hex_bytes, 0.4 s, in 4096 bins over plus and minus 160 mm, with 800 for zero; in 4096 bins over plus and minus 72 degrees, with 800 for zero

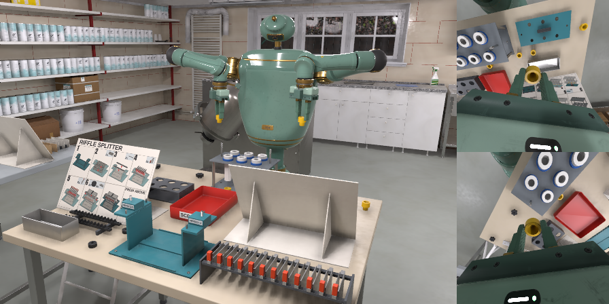R -38 322 1762, -1 100 0, 42 0 -91, 31. L 303 289 1557, 0 100 0, 66 0 -75, 30. Base. Camera 663, 0 27 96, 100 -1 0

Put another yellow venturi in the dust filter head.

AC186FA397FD804974C1D800800800800800800C29800800800
